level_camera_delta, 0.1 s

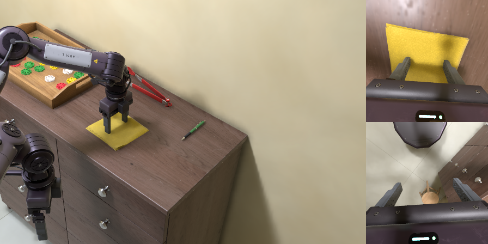R -246 923 690, 0 100 0, -13 0 99, 110. L -130 1064 1189, 0 100 0, 63 0 78, 70. Camera 1079, 6 65 75, 100 -9 0

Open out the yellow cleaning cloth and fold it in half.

R500500500500500500500 L477502496500499501500
